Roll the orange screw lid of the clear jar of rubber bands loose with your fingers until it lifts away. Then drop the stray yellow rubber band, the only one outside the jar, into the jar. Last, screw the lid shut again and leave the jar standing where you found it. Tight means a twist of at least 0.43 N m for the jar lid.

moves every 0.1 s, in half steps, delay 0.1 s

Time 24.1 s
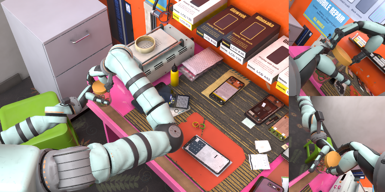C551 R444772486500600502413499549050t513507605i519569605m504569605e501754418 L451781486600498494494497400081t513511603i517412604m504412605e343788428

Lt500499500
hold
hold
hold
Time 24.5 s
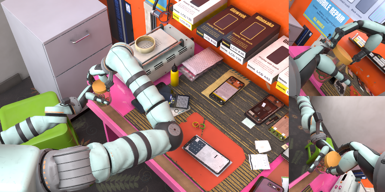C551 R444772486500600501413500549050t513507605i519569605m504569605e501753418 L451781486600498494494497400081t513511603i517412604m504412605e343788428

Lt500498501i500508501m500505500
hold
Li500507500m500505500
Li500505500m500505500
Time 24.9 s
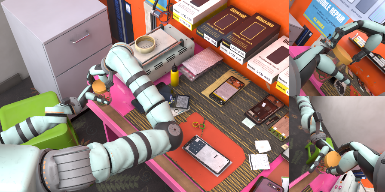C551 R444772486500600501413500549050t513507605i518569605m504569605e501753418 L451781486600498494494497400080t513509604i517418605m504416605e343788428

Li500505500m500505500
Li500506500m500505500
Li501505500m500505500
Li501505500m500505500
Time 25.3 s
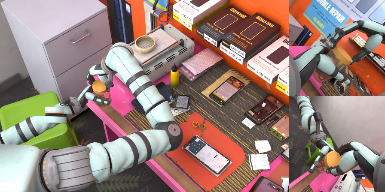C551 R444772486500600501413500549050t513507605i519569605m504569605e501753418 L451781486600498494494497400073t513509604i517425605m504421605e343788428

Li500505500m500505500
Li500505500m500505500
Li500505500m500505500
Li500505500m500505500
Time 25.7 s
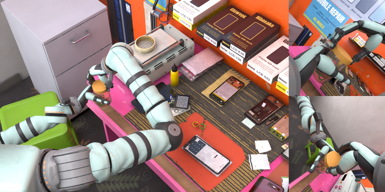C551 R444772486500600501413500549050t513507605i519569605m504569605e501753418 L451781486600498494494497400067t513509604i518431605m504428605e343788428

Li500505500m500505500
Li500505500m500505500
Li500505500m500505500
Li500505500m500505500
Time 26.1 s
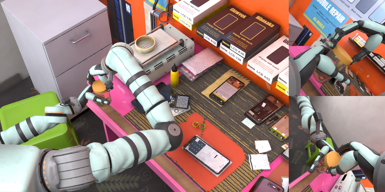C551 R444772486500600501413500549050t513507605i519569605m504569605e501753418 L451781486600498494494497400061t513509604i518437605m504434605e343788428

Li500502500m500505500
Li500499500m500505500
Lm500505500
Lm500505500
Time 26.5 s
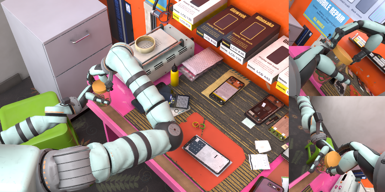C551 R444772486500600501413500549050t513507605i519569605m504569605e501753418 L451781486600498494494497400057t513509604i518440605m504440605e343788429

Lm500505500
Lm500505500
Lm500505500
Lm500505500
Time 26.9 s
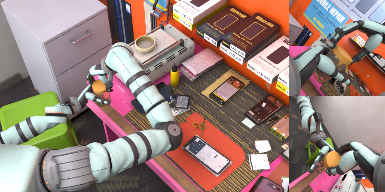C551 R444772486500600501413500549050t513507605i519569605m504569605e501753418 L451781486600498494494497400054t513509604i518439605m504446605e343788428

Lm500505500
L496496495t500489503i500505499m500502499
Lt500472503i499515496m500506496
Lt501457499i499523492m500511493
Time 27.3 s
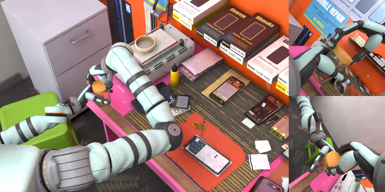C551 R444772486500600500413500549050t514507605i519569605m504569605e501753418 L451781486600498494494497400051t513508604i518440605m504449606e342788428

Lt502459497i499523491m500514492
Lt501467496i500522492m501515492
R500496497500500500500 Lm501514493
L498496496i499519494
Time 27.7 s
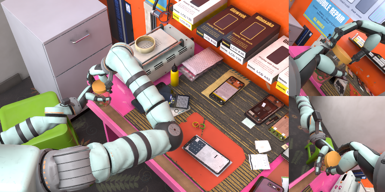C551 R444772486500600501413500549050t515507605i518569605m503569605e501753418 L451781486600498495494497400029t513489606i518444603m504450604e343788428

Rt500541488i498472493m501483496 L499494494e498494509
L500496493e498494509
L500496493e502498504
Le503500502
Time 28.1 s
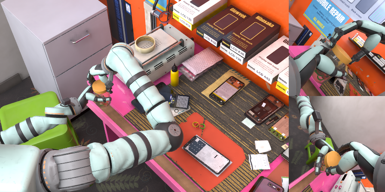C551 R444772486500600501413500550050t515507605i517569605m504569605e501753418 L451781485600498494494497400030t513489606i517444603m503450604e342787429

hold
R497496500
hold
R497496500500494500500
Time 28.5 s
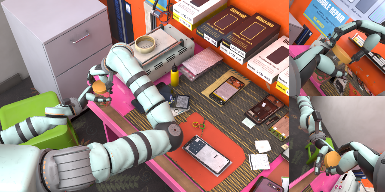C551 R444772486500600500413500549050t515506605i517569605m504568605e501753418 L451781485600498494494497400030t513489606i517444603m503450604e342787429

R498496499500462500500t499542488i499473494
R498496499500430500500e471500541 L501496496t500473497i500518495m501513494
R498496499500414500500
R497496498500408500500t492542487m502486496 Li500519494
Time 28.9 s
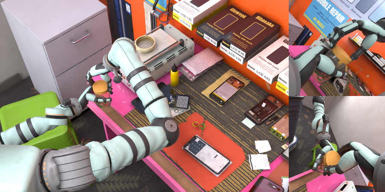C551 R445772486500600500401500517048t522507605i514569605m502566605e499753422 L451781485600498495495497400030t512490606i516444603m502451604e342788429

R498496496500408500500t487541487
R498494496500414500500t484540487i504472493
R498494499500444497500 Lt500472496i501518495m502512495
R498496499500478497500
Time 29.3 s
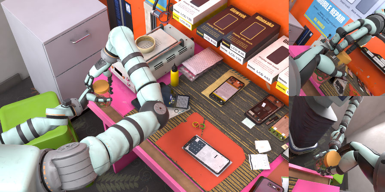C551 R445772486499600500410499456049t513507604i517570605m503569606e491747433 L451781485600498495495497400030t512490606i516444603m502451604e343788428

Rt498540488i499472493m501482496
hold
R499496502501502498500t502531494i498479496m500486497
R499496502t501511499i499493499m500495499
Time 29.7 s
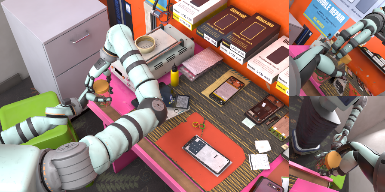C551 R445772485499600499412499452049t506508604i519569605m505570606e490746435 L451781485600498494494497400029t512489606i517444603m502450604e343788429

Rt501499500i500501500m499500500
Rt500499500i500501500m499501500
Rt499498500i499501500m499501500
Rt499498500i499501500m500502500
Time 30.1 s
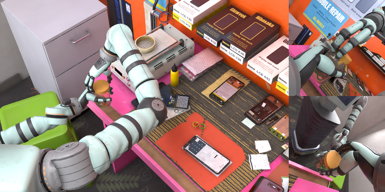C551 R445772486499600500412499452054t508506604i520573605m505572606e490746435 L451781485600498494494497400029t512489606i517444603m502451604e342787429

Rt500495499i499504500m500505500 Lt499473497i500519495
Rt503491500i499510500m500510500
Rt504491500i498512500m499510500
Rt504495501i499507500m499505500
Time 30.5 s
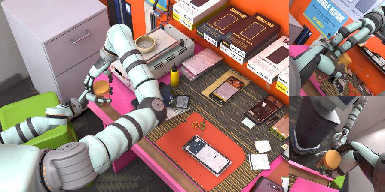C551 R445772486500600500412499453069t509499604i519581605m505580606e490746435 L452781485600498494494497400030t509490606i518444603m502451604e342788429

R497496498500508500500i499499500m499500499
R497496498500544500500t502501500i500496500 L497496498t503472497m502511495
R497496498500582500500e530536455
R500496497501598498500
